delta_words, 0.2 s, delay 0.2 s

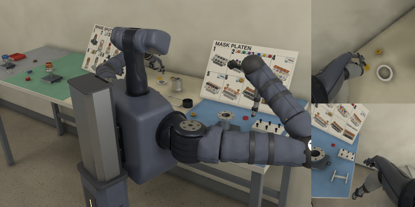R 357 589 1073, 0 100 0, 79 0 61, 96, tips 15 -12 123, 21 106 124, 4 106 125, -13 107 122, -28 104 102. L -36 749 1837, -2 100 -3, -56 -3 -83, 0, tips 33 -78 94, 28 -100 125, 5 -40 64, -10 -38 59, -22 -37 54. Base. Camera 785, -2 45 89, 100 5 0

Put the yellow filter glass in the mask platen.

R right 0t500500500 L right 9 up 6 away 12 cw 2t500499500i502490497m500500500r500500500l500500500 B500500500
